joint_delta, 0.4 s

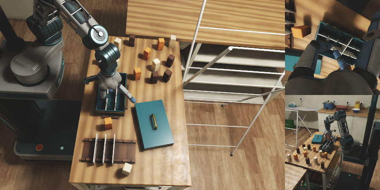R joints -64 101 19 108 3 52 -107, 423 -82 114, -1 -2 -100, 38 92 -3, 14, tips 0 -17 157, 125 0 138, 0 17 157, -124 0 138. Torso joints 594. Base. Camera 492 -594 1011, 9 49 -87, 100 0 10

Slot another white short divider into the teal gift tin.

R578507518464502520578501t500501500i500500500m500500500r500500500 B500500500
